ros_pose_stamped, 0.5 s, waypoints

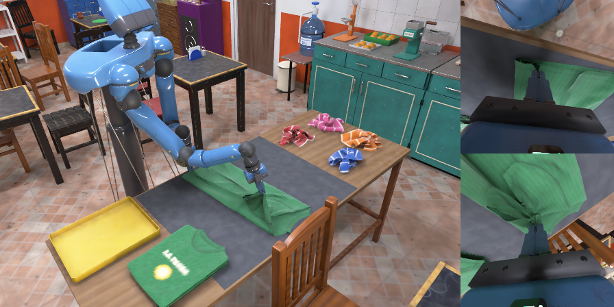R 703 -303 946, 31 -4 -95, 85 46 26, 4. L 276 -63 850, 12 -8 -99, 56 83 0, 3. Base. Camera 844 -1526 1981, -19 81 -56, 98 20 -3
right_pose: {position: {x: 0.7030, y: -0.3031, z: 0.9464}, orientation: {x: 0.517, y: 0.841, z: 0.065, w: 0.144}}
right_gripper: {position: 0.0038}
left_pose: {position: {x: 0.2759, y: -0.0633, z: 0.8498}, orientation: {x: 0.291, y: 0.954, z: -0.020, w: 0.068}}
left_gripper: {position: 0.0025}
base: {forward: 0.0000, left: 0.0000, turn_left: 0.000}

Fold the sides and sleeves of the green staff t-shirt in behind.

right_pose: {position: {x: 0.7007, y: -0.3058, z: 0.9470}, orientation: {x: 0.518, y: 0.841, z: 0.065, w: 0.143}}
right_gripper: {position: 0.0055}
left_pose: {position: {x: 0.2737, y: -0.0659, z: 0.8495}, orientation: {x: 0.292, y: 0.954, z: -0.020, w: 0.067}}
left_gripper: {position: 0.0000}
base: {forward: 0.0022, left: 0.0033, turn_left: 0.000}
